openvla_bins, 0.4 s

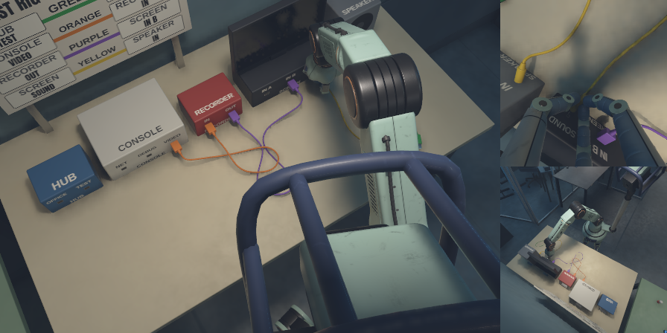R 193 -230 1290, 9 20 98, -80 60 -6, 5, tips 0 -14 146, 6 4 144, -9 5 145. Base. Camera 1113, -2 -43 -90

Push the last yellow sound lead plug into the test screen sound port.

126 127 129 126 127 128 0 128 128 128 128 128 128 128 128 128 128 128 128
